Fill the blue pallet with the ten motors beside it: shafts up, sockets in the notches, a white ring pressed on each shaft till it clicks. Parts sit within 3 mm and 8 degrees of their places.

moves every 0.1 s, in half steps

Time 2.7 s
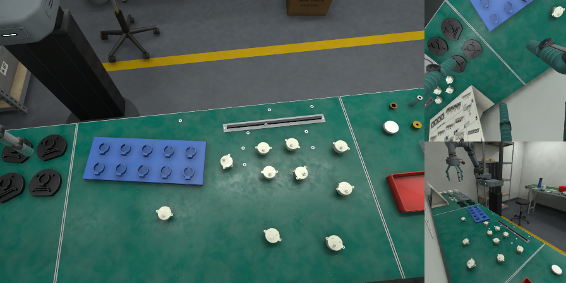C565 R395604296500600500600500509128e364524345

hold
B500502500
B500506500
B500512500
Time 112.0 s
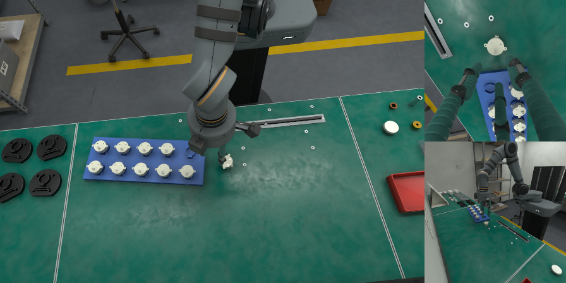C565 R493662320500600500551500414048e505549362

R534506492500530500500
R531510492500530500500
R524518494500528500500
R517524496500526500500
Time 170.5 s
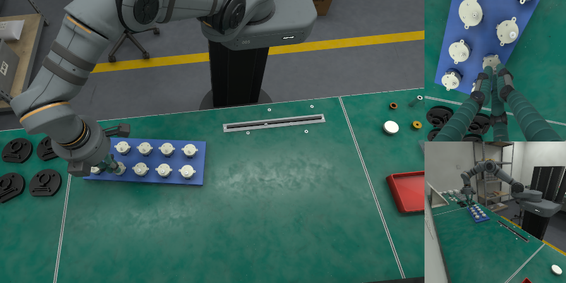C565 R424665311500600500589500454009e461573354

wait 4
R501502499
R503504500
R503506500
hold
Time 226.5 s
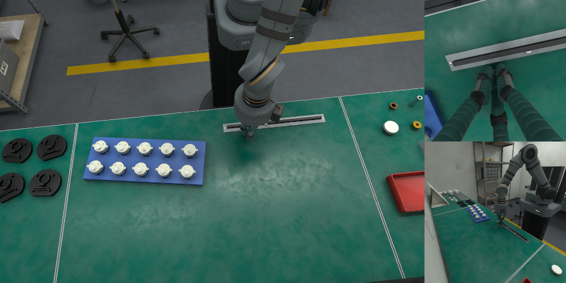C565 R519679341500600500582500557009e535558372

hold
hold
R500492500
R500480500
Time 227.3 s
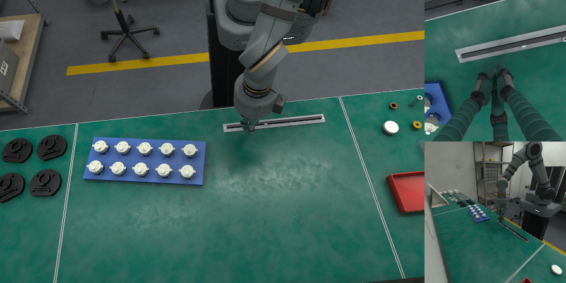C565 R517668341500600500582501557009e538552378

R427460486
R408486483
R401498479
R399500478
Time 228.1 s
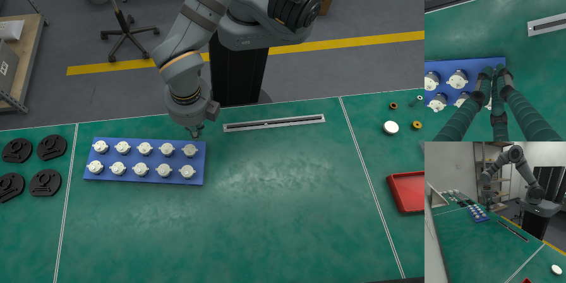C565 R477662333500600501582499557009e513557367

R397500481
R398498482
R400500481
R405500480
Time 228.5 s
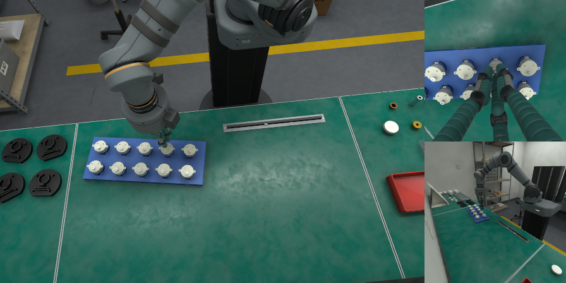C565 R456662329500600501582499557009e497564362

R423506485
R440512490
R464516492
R486516495
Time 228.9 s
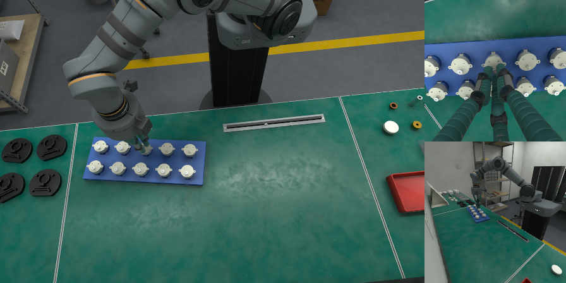C565 R442664327501600501582499557009e486569358

hold
R500502500
hold
hold
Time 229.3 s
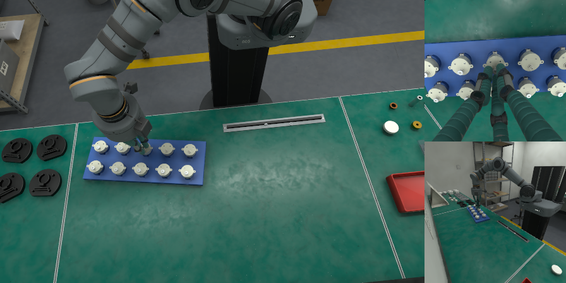C565 R442665326500600500582500557009e486569358

hold
hold
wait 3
R501502499
R501504496
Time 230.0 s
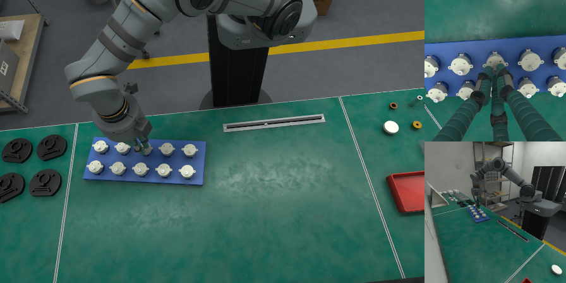C565 R442666326500600500582500557009e486569358

R500506497
hold
R499504501
R500504500
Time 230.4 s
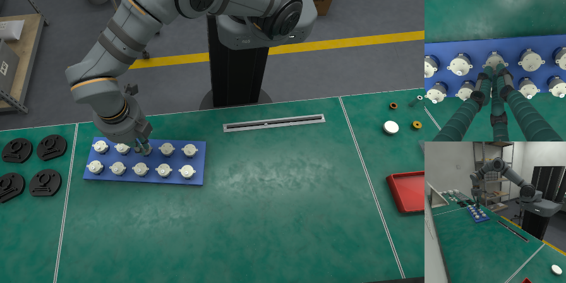C565 R442667326500600500582500557009e486570358

hold
R500502500
hold
hold
hold
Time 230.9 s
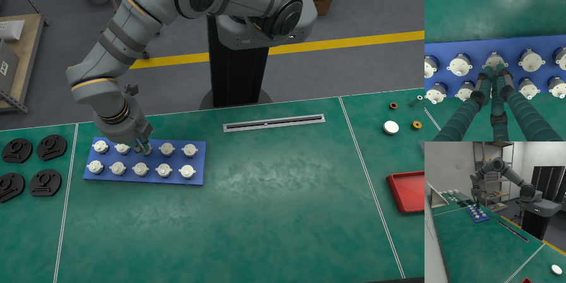C565 R442667326500600500582500557009e486570358

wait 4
R500504500
R501506499
R500508500
R500510500
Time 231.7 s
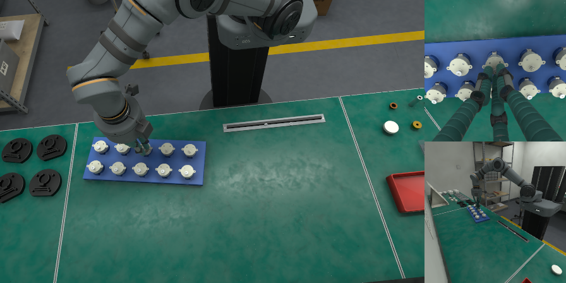C565 R442667326500600500582500557009e486570358

R500512500
hold
hold
R500506500
R500500500
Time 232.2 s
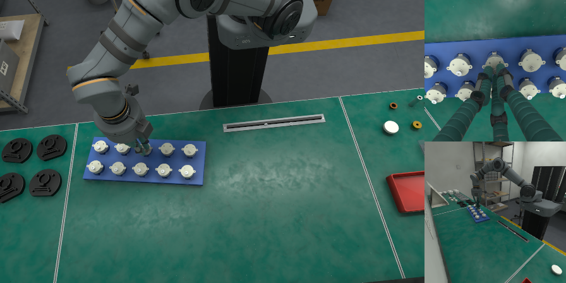C565 R442667326500600500582501557009e486570358

R500498500
R500496500
hold
hold
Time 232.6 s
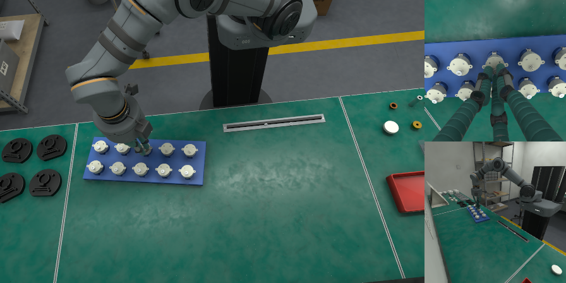C565 R442666326500600500582500557009e486570358

R500498500
hold
hold
hold
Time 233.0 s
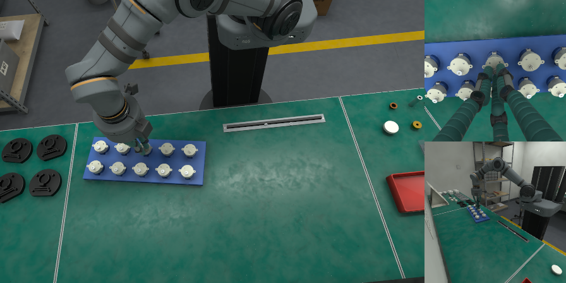C565 R442666326500600500582500557009e486570358

hold
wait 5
R500504500
R500506500
hold
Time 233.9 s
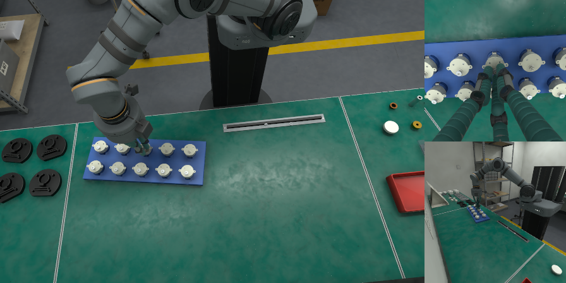C565 R442667326500600500582500557009e486570358

hold
R500500500500500500510
hold
hold
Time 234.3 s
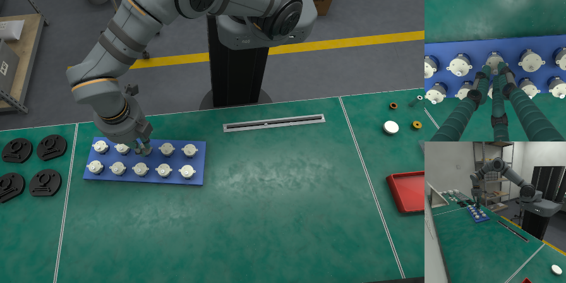C565 R442667326500600500582500557016e486570358

hold
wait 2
R500492500
R504484501
R520480504
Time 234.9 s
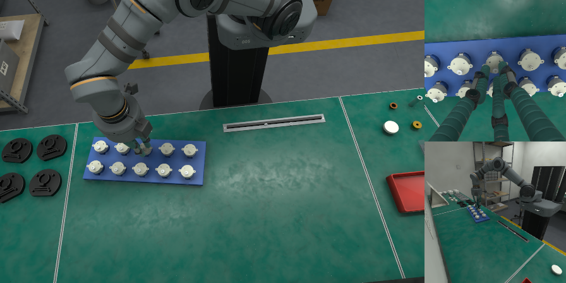C565 R442665326500600500582500557019e486569358

R543482509
R567488511
R586496514
R595500517e574476522
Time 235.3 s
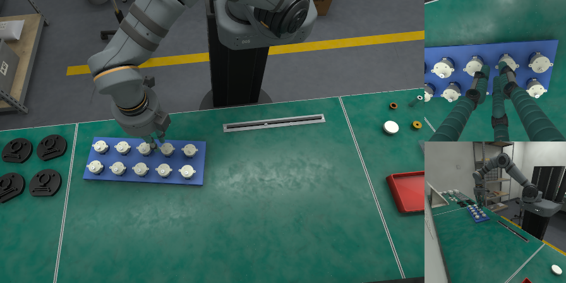C565 R453663328500600500582501558019e497563362

R599502518
R602502521
R602500521
R602500521
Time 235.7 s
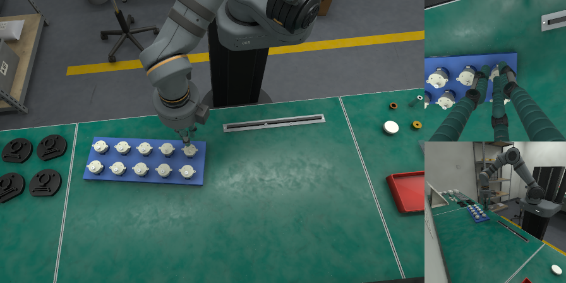C565 R477663333499600499582501557019e513558368

R600500519
R599500518
R599500518
R603500519
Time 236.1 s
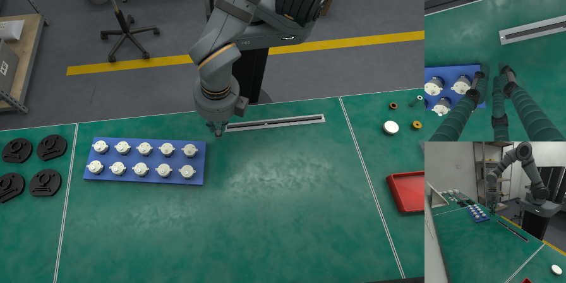C565 R498663337499600500582501557019e527553374

R605500518
R605498518
R603498516
R602500518
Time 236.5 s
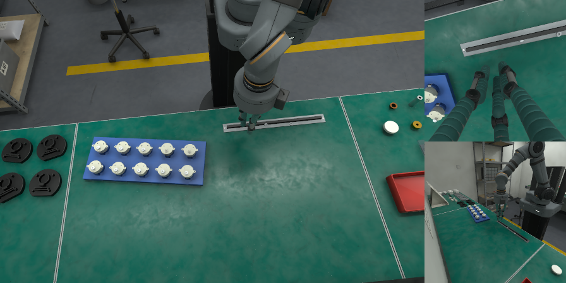C565 R520663341499600500582501557019e541550380

R600502519
R600502519
R598504519
R590514518
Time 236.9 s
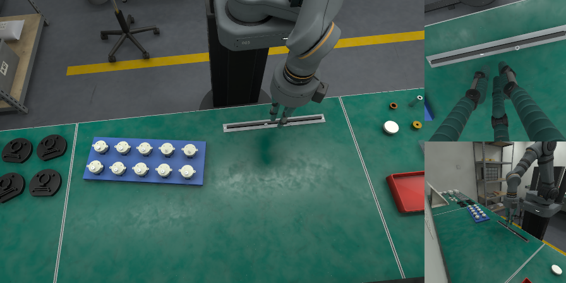C565 R542664345499600500582501557019e552549386

R576528514e536514508
R546544506
R517552502
R501542499
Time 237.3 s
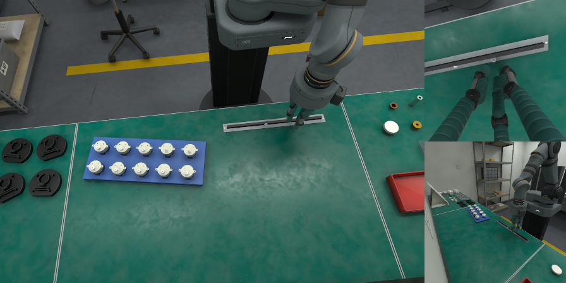C565 R553672347499600500582500557019e557553384

R499526499
hold
R500502500
R499500499
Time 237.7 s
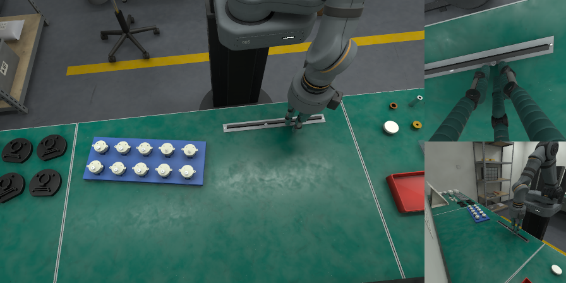C565 R553675347500600500582500557019e556554382

hold
hold
hold
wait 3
R499506501
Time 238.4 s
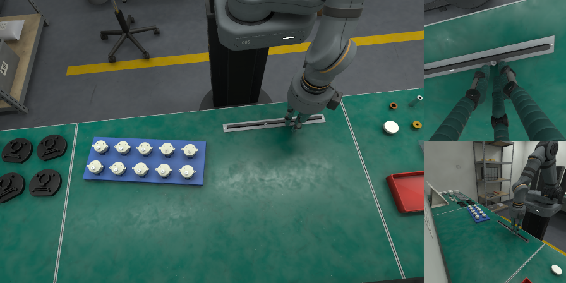C565 R553675347500600500582500557019e556554382

R499510501
R500514503
R499512501
R499510501
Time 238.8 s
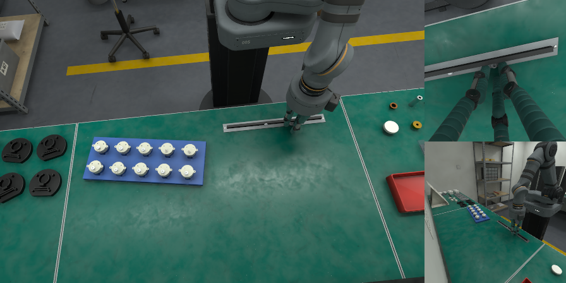C565 R552678347500600500582500557019e556556380

R499506501
R500504503
hold
hold
R500504503500500500496
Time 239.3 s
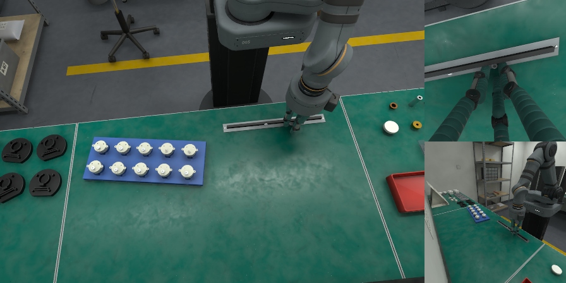C565 R552678347500600500582500557019e556556380

hold
hold
R500504503
hold
R500504503500500500495
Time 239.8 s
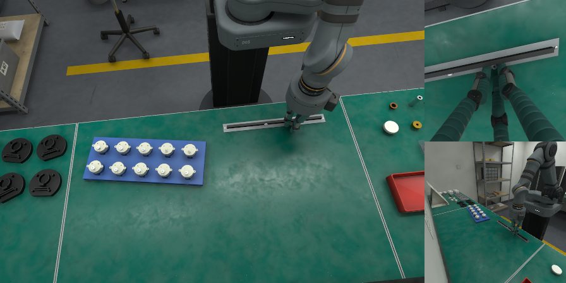C565 R552679348500600500582500557015e556556380

hold
hold
hold
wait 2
R501502496
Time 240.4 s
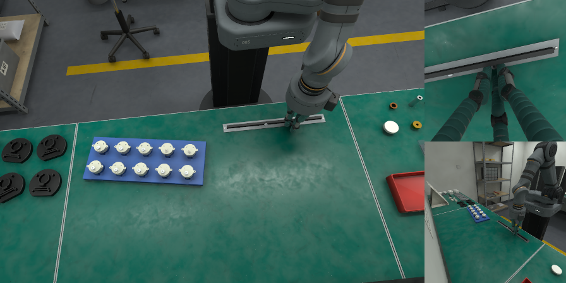C565 R552679348500600500582500557012e556556381

R502502489
R502502480
R503502476
R501502474
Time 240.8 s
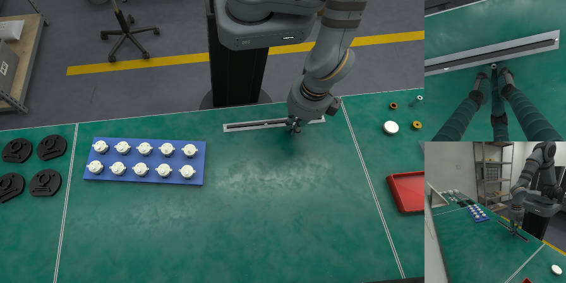C565 R553679344500600500582500557012e556557378

R501500477
R501500487
hold
hold
hold
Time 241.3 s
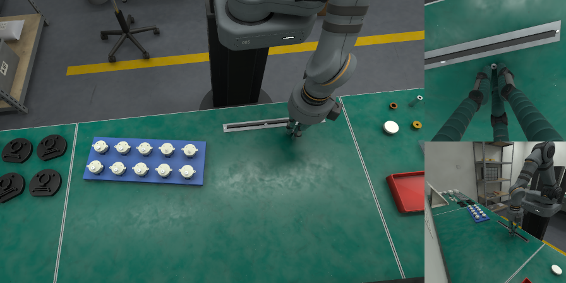C565 R553679341500600500582500557012e556558376

hold
R500502500500500500507
hold
R501500501
R500498506
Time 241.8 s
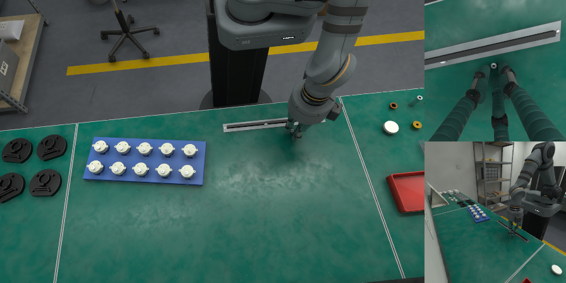C565 R553679341500600500582500557020e556558376

R499496510
R498498511
R499498510
R499500507
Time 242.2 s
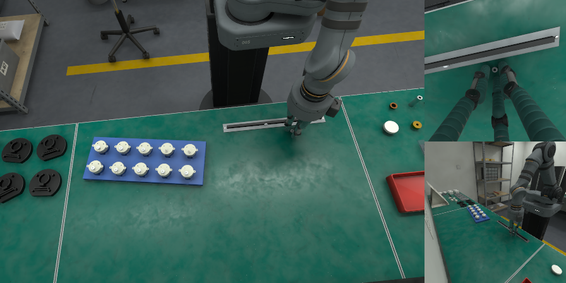C565 R553679344500600500582500557020e556557378

hold
R500500500
hold
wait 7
R500502500500500500496
